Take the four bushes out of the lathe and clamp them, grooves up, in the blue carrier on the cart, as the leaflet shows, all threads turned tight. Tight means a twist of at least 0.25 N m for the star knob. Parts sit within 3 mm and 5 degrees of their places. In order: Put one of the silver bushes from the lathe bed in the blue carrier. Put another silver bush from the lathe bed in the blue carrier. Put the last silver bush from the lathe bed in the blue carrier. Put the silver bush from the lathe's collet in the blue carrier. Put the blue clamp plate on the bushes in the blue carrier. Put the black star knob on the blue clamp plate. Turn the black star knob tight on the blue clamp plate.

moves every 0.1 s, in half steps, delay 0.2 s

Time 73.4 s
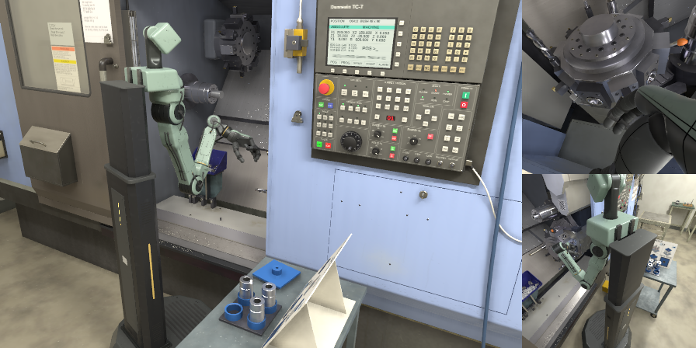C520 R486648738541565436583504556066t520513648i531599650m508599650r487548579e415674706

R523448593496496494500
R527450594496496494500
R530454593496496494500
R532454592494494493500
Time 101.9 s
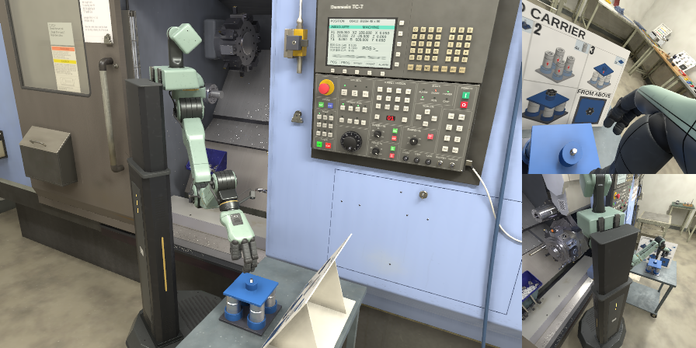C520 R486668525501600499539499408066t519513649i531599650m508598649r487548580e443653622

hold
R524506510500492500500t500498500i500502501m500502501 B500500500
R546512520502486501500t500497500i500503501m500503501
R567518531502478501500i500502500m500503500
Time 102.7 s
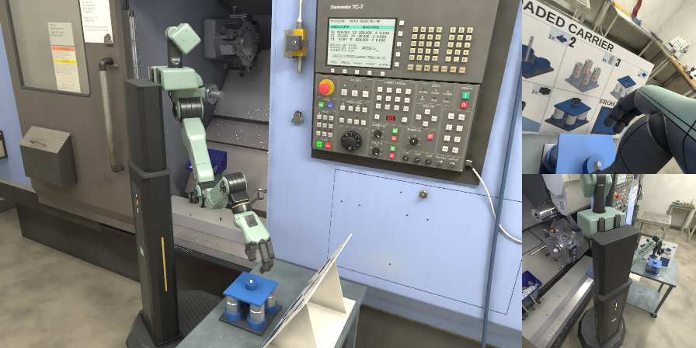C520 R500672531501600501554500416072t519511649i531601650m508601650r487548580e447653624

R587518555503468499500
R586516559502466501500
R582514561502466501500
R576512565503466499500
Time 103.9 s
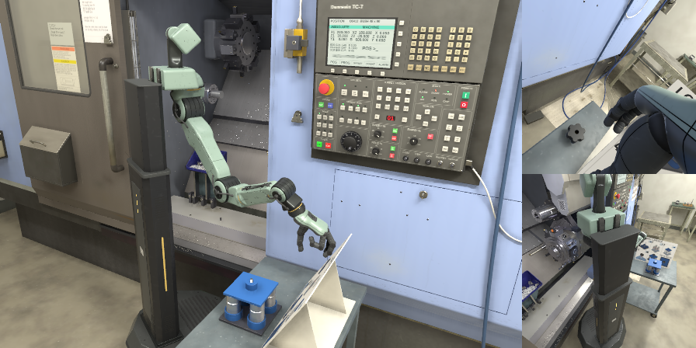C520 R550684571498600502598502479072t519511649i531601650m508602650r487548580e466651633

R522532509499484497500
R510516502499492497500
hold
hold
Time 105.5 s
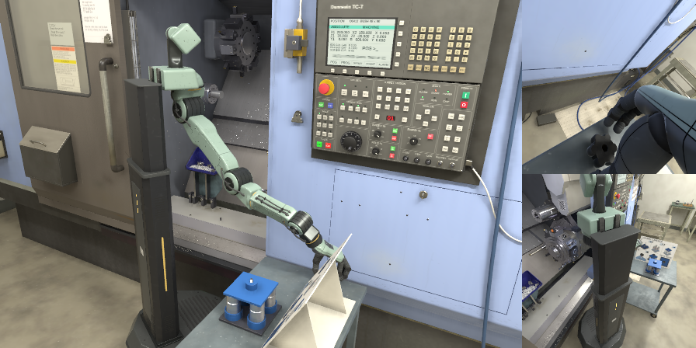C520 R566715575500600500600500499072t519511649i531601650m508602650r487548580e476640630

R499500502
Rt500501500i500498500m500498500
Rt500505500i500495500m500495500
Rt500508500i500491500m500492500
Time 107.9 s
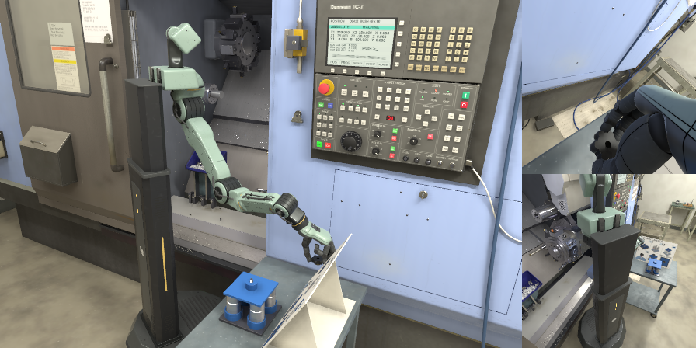C520 R552696576503600503599497490038t519526648i532584650m507582649r487550569e464654635

R418468432501516503500
R419470430499516502500
R419472430498516504500t502529492i497484496m500487496r500501499
R419472430498516504500t502526493i498486496m500489496
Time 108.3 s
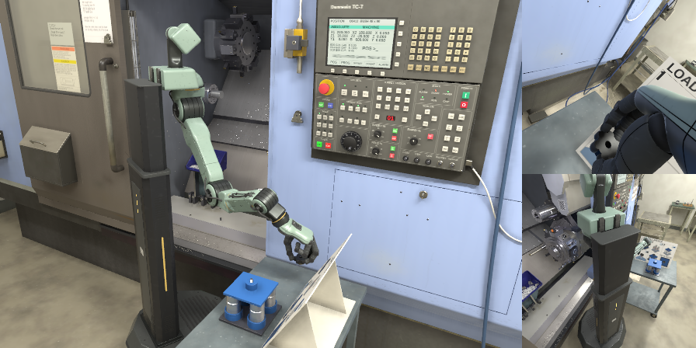C520 R534688562503600504598498479037t519526648i532584650m507582649r487551568e456655630

R421472431497514503500t501523495i498487497m501490497
R421474431497514503500t501522495i498488497m501491497
R421474431498516504500
R422474434498516504500
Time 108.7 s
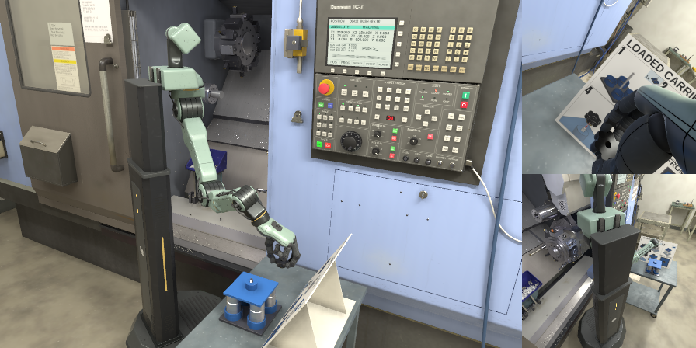C520 R516682547502600502595499468038t519526649i532584650m507582649r487552567e449652624

R426476438497514503500t501524494i497487497m500490497
R442482451497512501500t501523495i498488497m500491497
R458486465497508501500
R477494482
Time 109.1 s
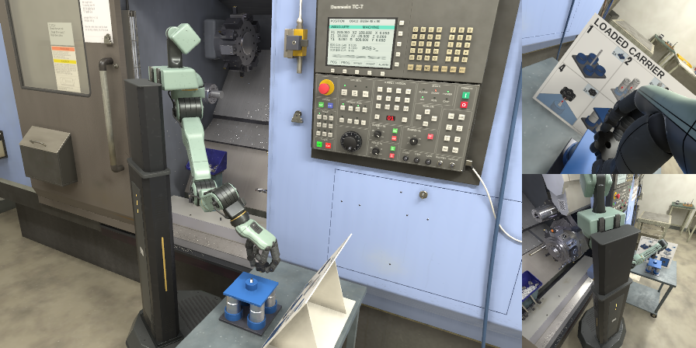C520 R499676532500600501590500457038t519526649i532584650m508582649r487552567e443648617

R493496495
hold
hold
hold
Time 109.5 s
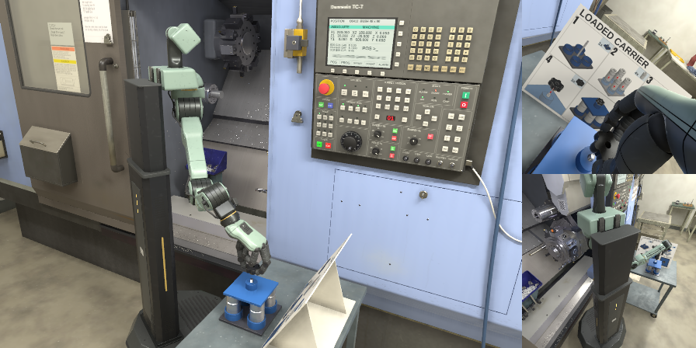C520 R493675527500600500589500454038t519526649i532584650m508582649r487552567e441646614

R500498500500502500500
R497508501
R495526502
R495534502
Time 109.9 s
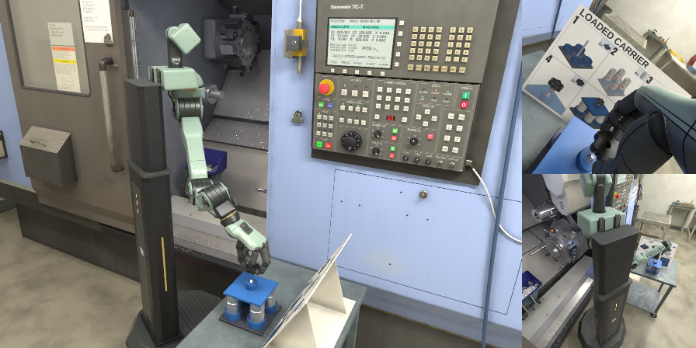C520 R493674527500600500588500453038t519526649i532584650m508582649r487552567e441646614

R496530500
R497522501
hold
hold
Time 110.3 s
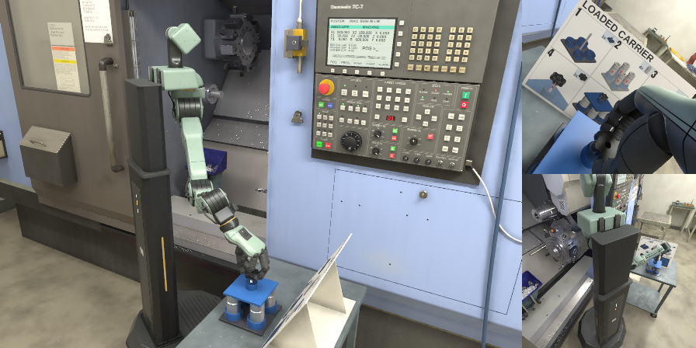C520 R492681527500600500588500453038t519526649i532584650m508582649r487552567e440648616

hold
hold
R500500500500522500500t502523495
R502500501500546500500
R501500503499562502500t502526493i497486497m500489496r500500501
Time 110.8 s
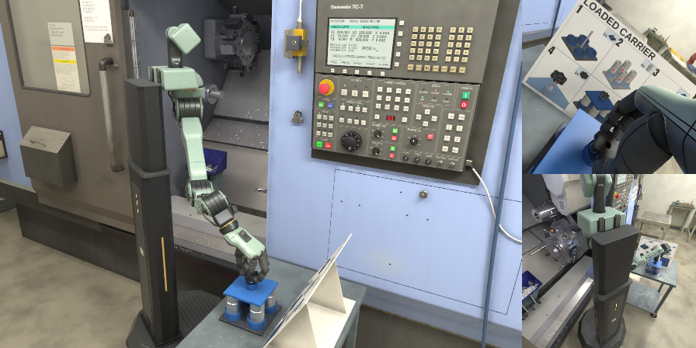C520 R492682527500600500587500451038t519526649i532584650m508582649r487552567e440649616

R503500503499570502500t503529492i497485496m500488495
R504500502500572500500t503532491i497483496m500486495
R504500502500574500500
R504500502499574502500
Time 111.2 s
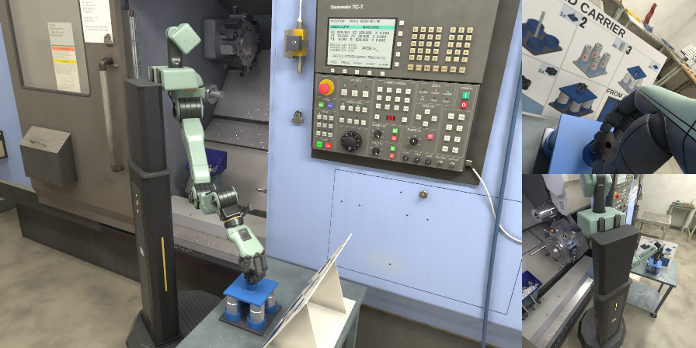C520 R492682528500600500555500416038t519526649i532584650m508582649r486552568e442655624

R504500502499574502500
R504502502499572502500
R504502502499572502500
R506500501501574503500
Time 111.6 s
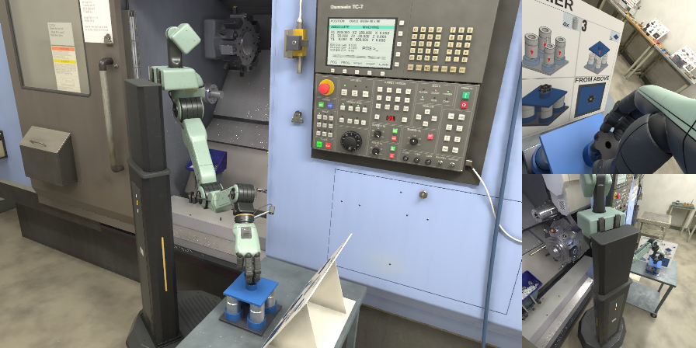C520 R492682528501600500502500400037t518526649i532583650m508582649r486552568e449656629

R506502501502576501500
R506502501500572500500
R504500500501564503500t505532491
R504500500501548503500
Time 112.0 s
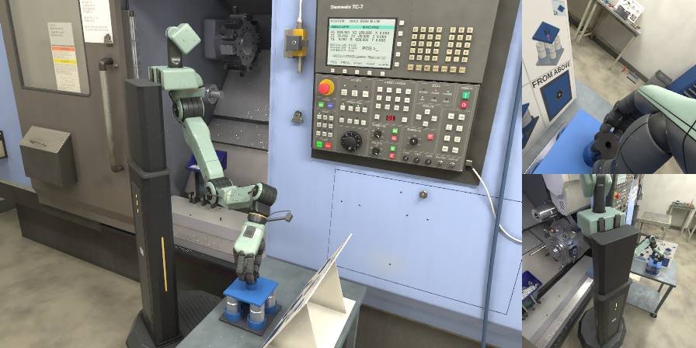C520 R493682528501600499448500415037t518526649i532583650m508582649r486552568e458650626

R504500500502524501500
hold
R504500500500502500500
R504500500500500500500
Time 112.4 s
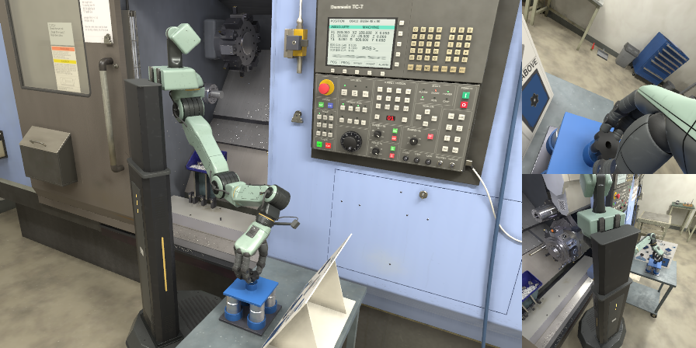C520 R493682527500600500426500433037t518526649i532583650m508582649r486552568e465641621

hold
Rt506532491
Rt504520496i497490498m500491497
Rt500503500i500498500m500498500
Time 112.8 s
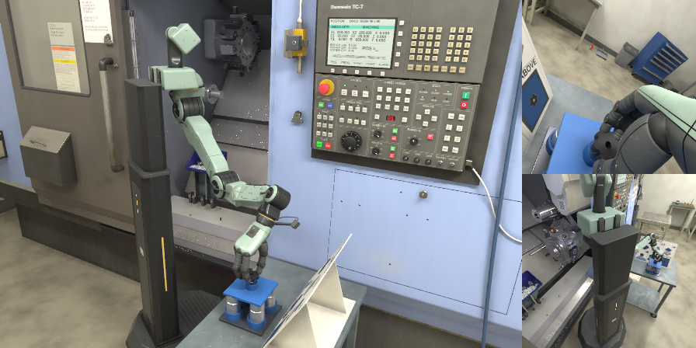C520 R493682528499600500426499433037t518526649i532583650m508582649r486552568e465641621

Rt499500500i500501500m500501500
Rt499500500
Rt500500499m500501500
Rt500499500i500501500m500501500
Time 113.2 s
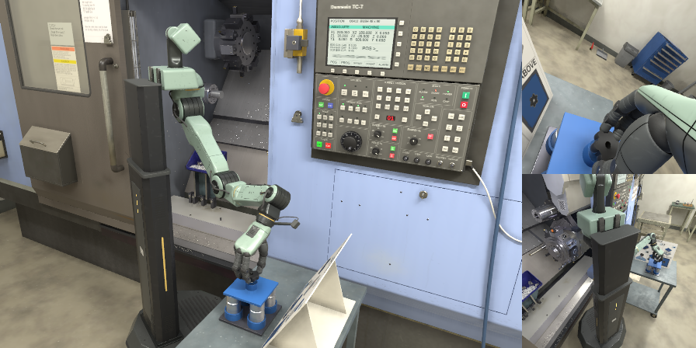C520 R493682528499600500426499433041t518525649i533585650m507583650r486552568e465641621

Rt501496500i500504500m501504500
Rt501493500i499508500m501509500r500498505
Rt501492500i498511499m501514500r500497508
Rt501491500i499510499m501516499r500497508
Rt501491500i499509500m500511500r500499506
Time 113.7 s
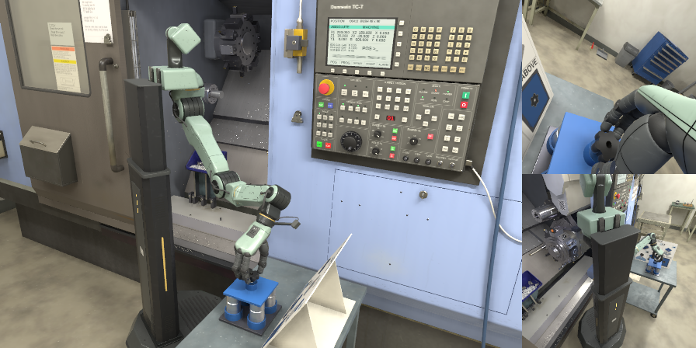C520 R493682528500600500426499433049t519521649i532590650m508588650r487551569e465641621

R499500502t500491500i500508500m500507500r500500504
Rr500500503
Rt500497500i500503500
hold
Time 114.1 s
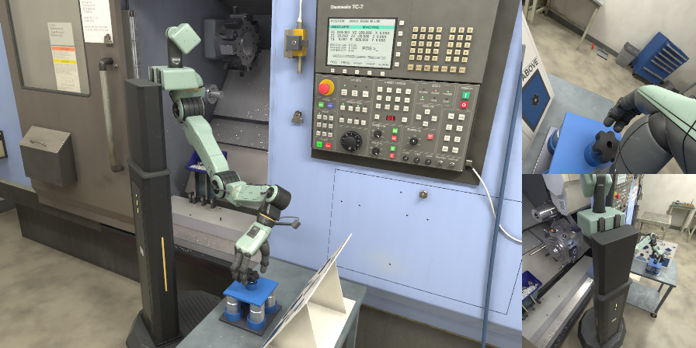C520 R493682527500600500426500433074t519510649i531602650m508604650r487549578e465641621

hold
R497500492
R493500471
R487498460
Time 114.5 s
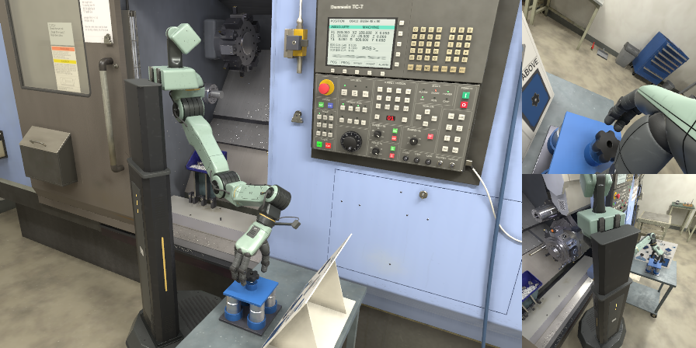C520 R493682527500600500426500433079t519507649i531605650m508605650r487548580e465641621

R482498471
R486500483500496500500
R496498483498490499500
R501498472498484499500
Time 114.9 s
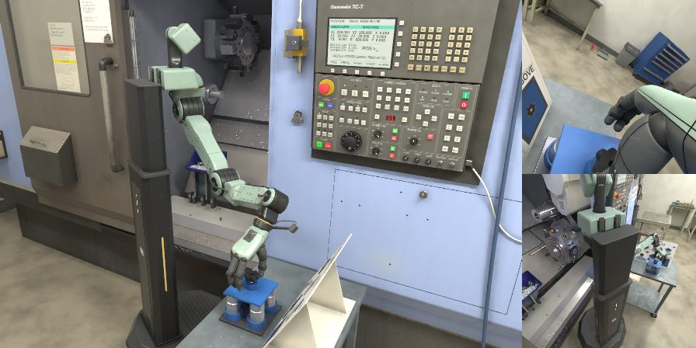C520 R490682521500600500426500433080t519507649i531605650m508605650r487548580e464636616

R497498462500480500500t501503500
R487500460500480500500t501504500
R473500467500480500500t500506500
R463498480498480499500
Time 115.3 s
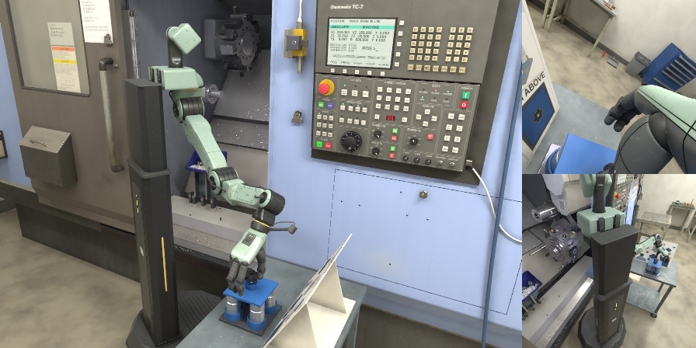C520 R490682514499600500435500424083t520503648i531605650m508605650r487548580e463634614

R460500496498480499500t496506500
R464502513500480500500t494503500
R475502528500480500500t493500500
R488502538500478500500t493497500
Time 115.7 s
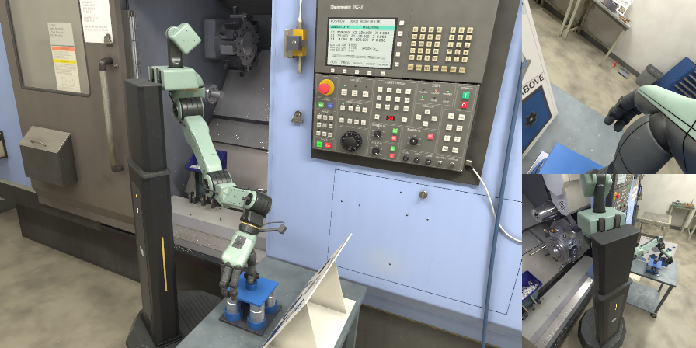C520 R483682510500600500447500415075t524511649i531605650m508605650r487548580e458638614

R505504544500478500500t495495500
R522504540500480500500t498493500
R539502532502480501500t500492500
R549502519502480501500t503492500
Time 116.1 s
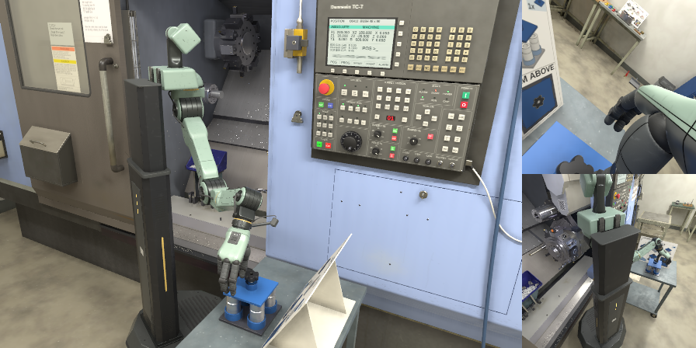C520 R482682518500600499461499408073t515513649i531605650m508605650r487548580e452648621

R556502502501480498500t505494500
R554500486501480498500t507497500
R544500473500482500500t508501500
R529500462500482500500t507504500
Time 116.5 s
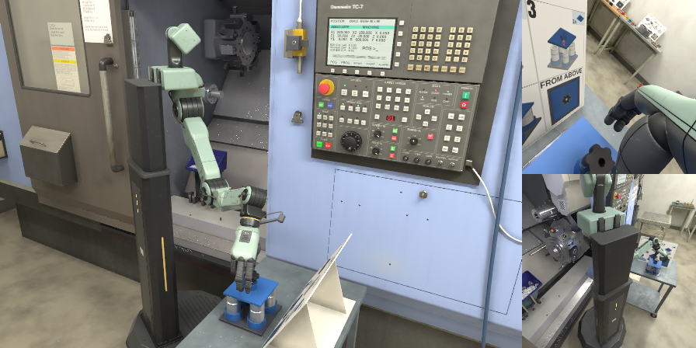C520 R492682521500600500476500403084t514502648i531605650m508605650r487548580e454650624

R514500456499482497500t506506501
R497498455499480497500t503506501
R481498464498480499500t501506501
R468500478498480499500t498506500
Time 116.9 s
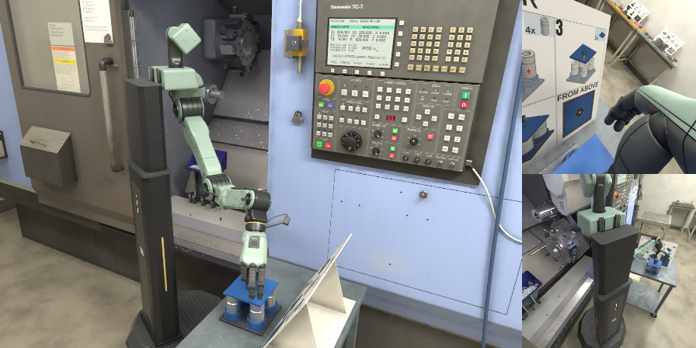C520 R498682513500600500490500400084t523503648i531605650m508605650r487548580e457643618

R461500494498480499500t496505500
R461500509500480500500t493502500
R468502528500480500500t492497500
R481504540501480498500t493494499
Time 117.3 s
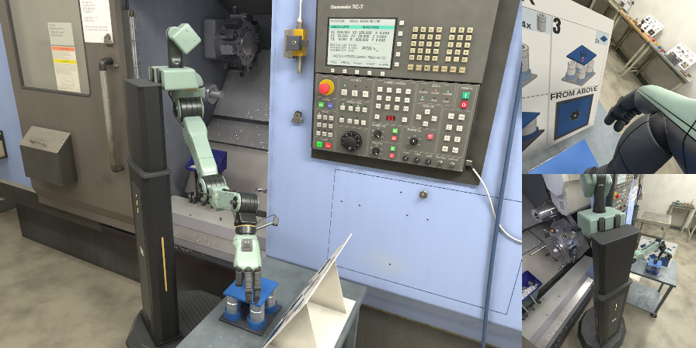C520 R492682508500600500506500400073t525513649i531605650m508605650r487548580e452643615

R497506549503480499500t496491499
R514504548502480501500t499490499
R532502542500480500500t503491500
R545502532500480500500t505493500
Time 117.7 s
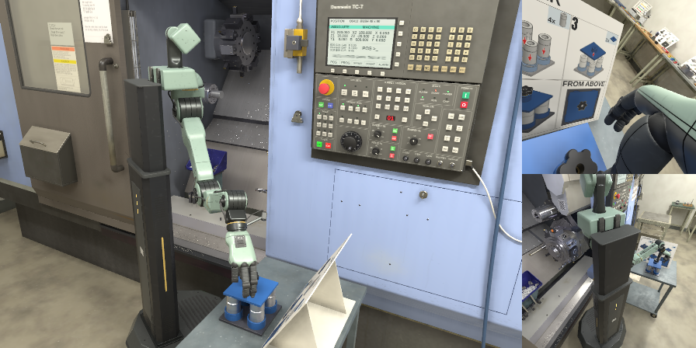C520 R489682516500600500521500402075t514511648i531605650m508605650r487548580e447650620

R553502518502480501500t507497501
R553500499502482501500t507500501
R546500483501482498500t506503501
R534500471501482498500t505506501
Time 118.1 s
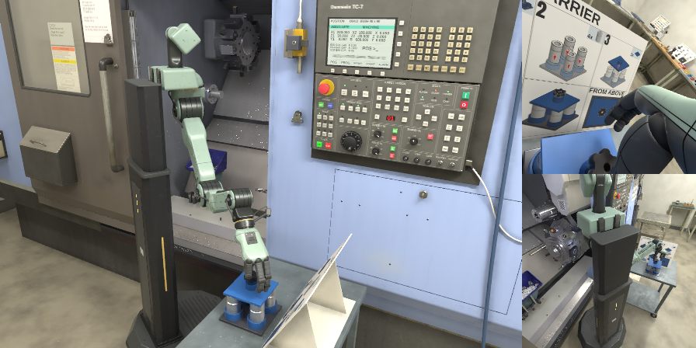C520 R498682522499600500536500407086t517500648i531605650m508605650r487548580e448652623

R518500462500480500500t502508501
R504498460498480499500t500509501
R484500465499480497500t496508500
R472500475499480497500t495506500
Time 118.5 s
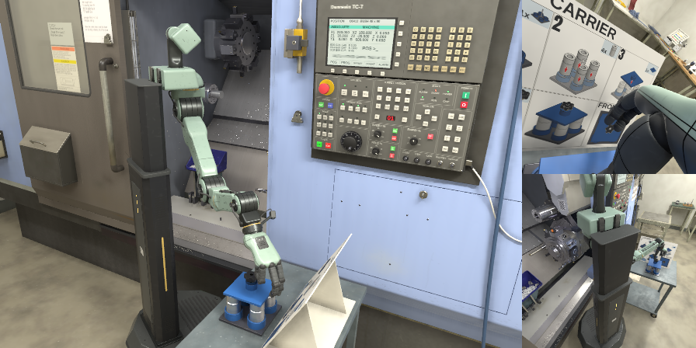C520 R505683515499600501549501413083t526503649i531605650m508605650r487548580e452644616

R461500490498480499500t493503500
R459502509500480500500t493499500
R463502525500480500500t494495499
R473504538500480500500t496493499
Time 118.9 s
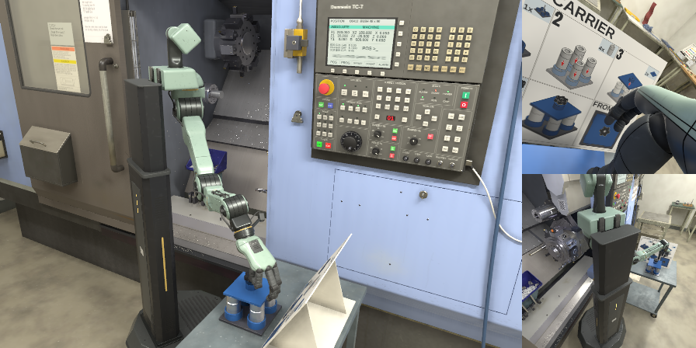C520 R500682511500600500562500421072t522514649i531605650m508605650r487548580e448640611

R488504549502480501500t499491500
R506502553503480499500t502492500
R523502549503480499500t505493500
R535500539502482501500t506496500
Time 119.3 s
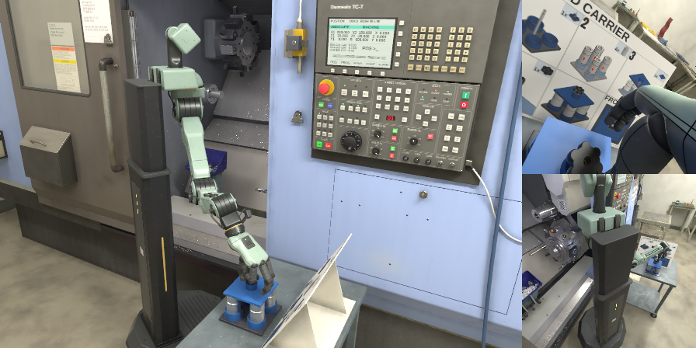C520 R495683519500600499573500432077t513509648i531605650m508605650r487548580e443646615

R546500524500482500500t507499500
R551500509500480500500t506503501
R547500492500480500500t505505501
R538498477500482500500t502507501
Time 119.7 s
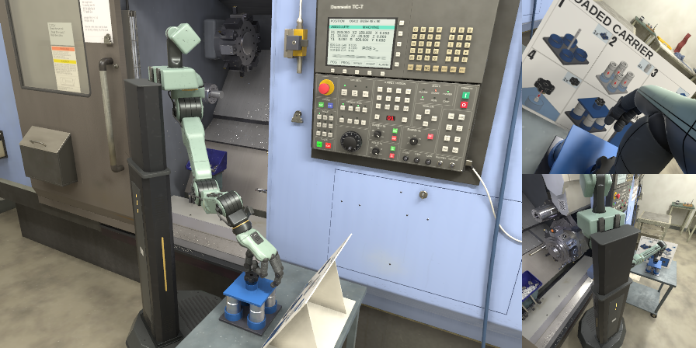C520 R503683526500600499582500443086t519500648i531605650m508605650r487548580e445648617

R524498465501482498500t499508501
R508498462501480498500t495508500
R487498464498480499500t494506500
R473498471498480499500t492502499
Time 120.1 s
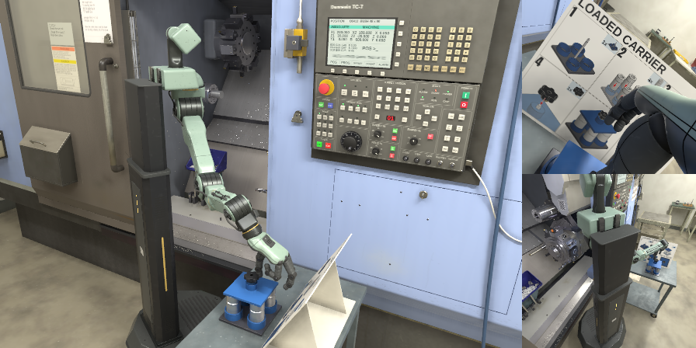C520 R510683522500600501590501456080t526506649i531605650m508605650r487548580e449639611

R461500483498480499500t492498500
R454500500500480500500t494495500
R455500518500480500500t496493500
R462502532500480500500t500491500
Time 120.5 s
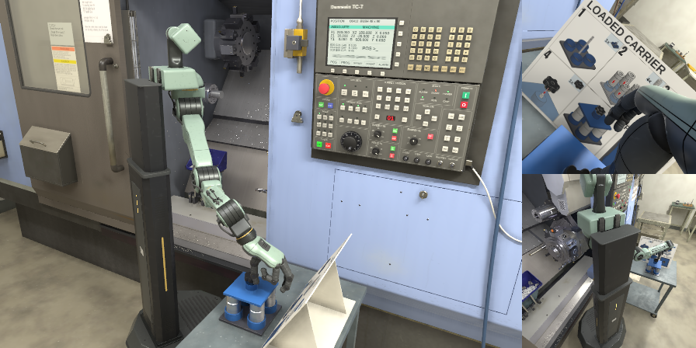C520 R505683517500600500596500470072t518515649i531605650m508605650r487548580e448629603

R475502544502480501500t503491499
R489500545502480501500t505493500
R499500537502482501500t506496500
R499502523502486501500t506499500
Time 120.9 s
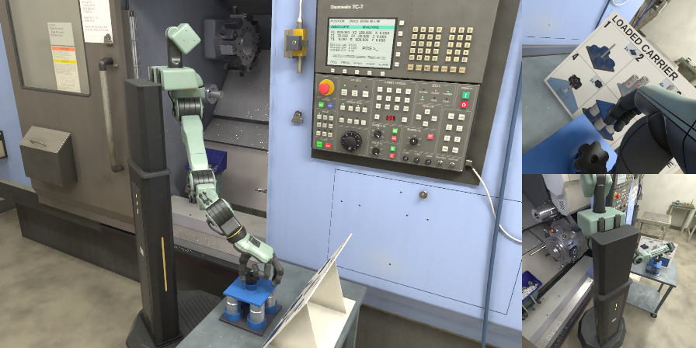C520 R498683524500600499599500486080t514506648i531605650m508605650r487548580e443634605

R488500508501492498500t506501500
R476498494t505502500
R472498490502500501500t501503500
R477498492t499503500
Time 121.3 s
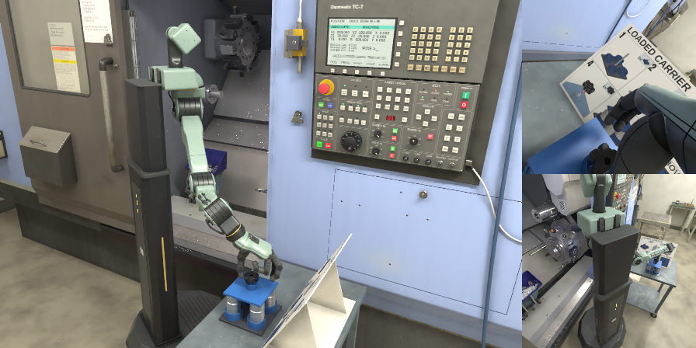C520 R497683528500600499600500495083t521504648i531605650m508605650r487548580e442637607

R489498495
Rt499501501
R500500500
hold
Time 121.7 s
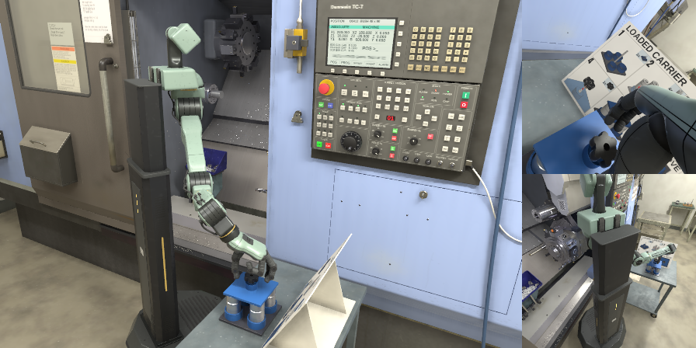C520 R493683527500600500600500495080t520506648i531605650m508605650r487548580e440636606

hold
Rt499500500i500499500m500499500
Rt499503500i500495500m500495500
Rt499507500i500492500m500492500
Rt500510500i500490500m500490500
Rt500510500i500490500m500490500
Rt500509500i500489500m500489500
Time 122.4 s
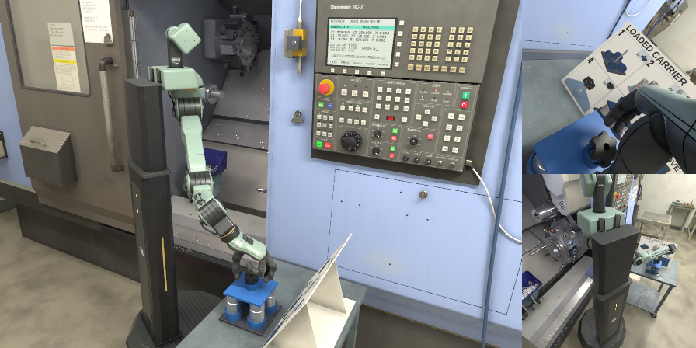C520 R493683527500600500600500495072t519509649i531601650m508601650r487548580e440636605

Rt500509500i500489500m500489500
Rt500509500i500489500m500489500
Rt500510500i500489500m500489500
Rt500502499i499498499m500499499
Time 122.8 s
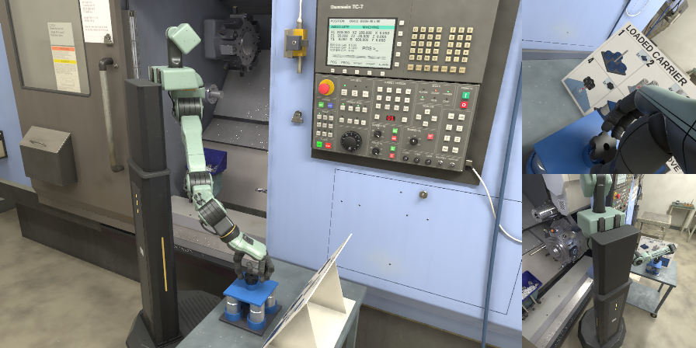C520 R493683527500600500600500495047t519521649i531587650m508587650r487548580e440636605

Rt501514497i499493498m499495497r500500498
Rt502526493i498488496m499490495r500500496
Rt503531491i498484496m499486495
Rt502526493i498486496m500488496r500500496
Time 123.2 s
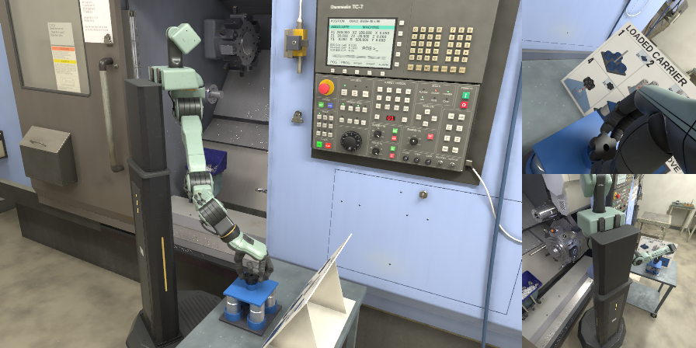C520 R493683527500600500600500495040t520524649i531584650m508583650r487548579e440636606

R500498500500502500500t502530492i498482496m500484495r500500497
R500498500500518500500r500500497
R498498499500540500500t502530491i498482495r500501497
R498500499497558501500t503531491r500501497
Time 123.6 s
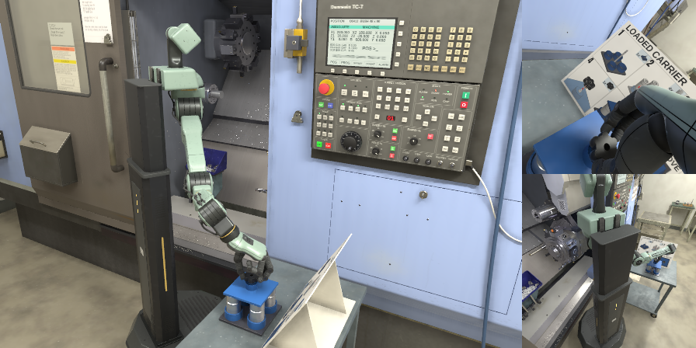C520 R493683527500600500600500494037t520527648i531583650m508583649r487548574e440636606

R498500499497570501500
R498500499500574500500i497484495r500501497
R498500499500574500500
R497500501499572502500
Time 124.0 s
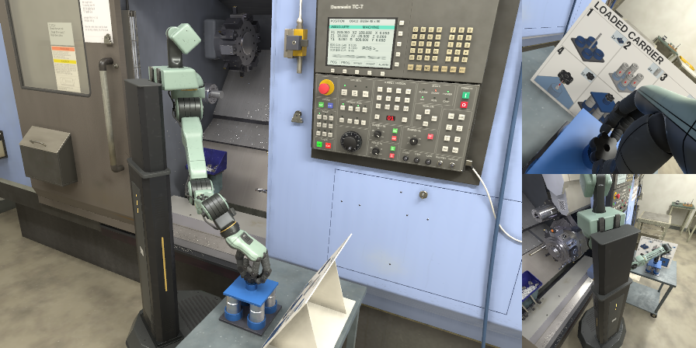C520 R493683527500600500589500455037t519526648i531582650m509583650r487549570e440648616

R497500501499572502500r500502499
R499500502500572500500
R499500502500572500500
R499500502499572502500
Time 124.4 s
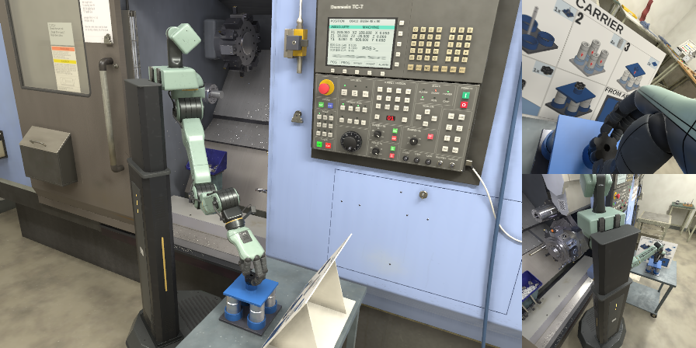C520 R493683526500600500551500414037t519526648i531582650m509583650r487551568e443655625

R499500502501572503500
R499500502501572503500
R499500502499572502500
R501500503500574500500
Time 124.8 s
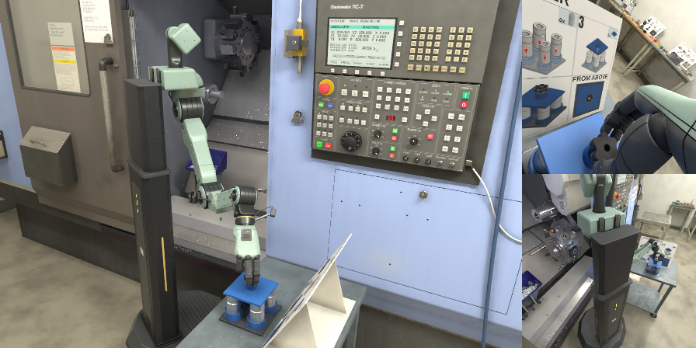C520 R492683526500600500499500400037t518526648i531582650m509583650r487552568e450656628

R501500503502568501500t507531491m498484494
R501498503501556503500
R501498503502546501500
R501498503502544501500t511531492i498485496m499483494
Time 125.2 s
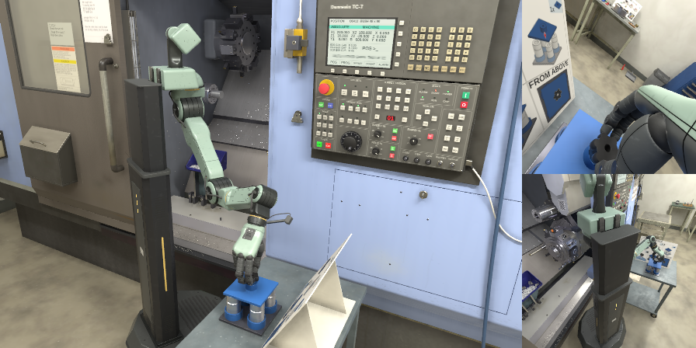C520 R492683526500600499447500415036t515527648i531581650m509583650r487552568e459648625

R501498503500544500500
R501498503500544500500t514530491
R501498503501546498500
R503498497501544498500
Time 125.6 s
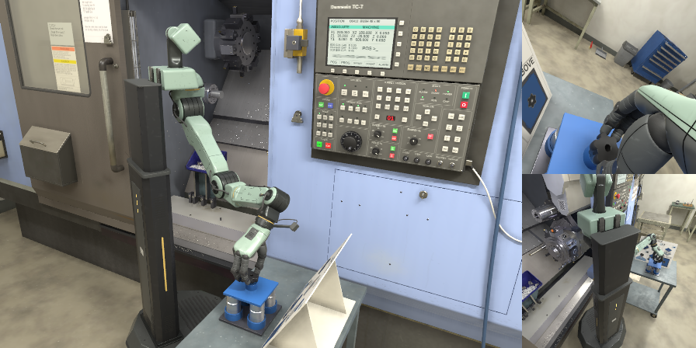C520 R492683527500600499422499437035t513527648i531580649m507583650r487552568e465640620

R502498494502536501500t516528492i497485496m501490496
hold
R502498496501506498500t520532491i496482495m500486495
hold
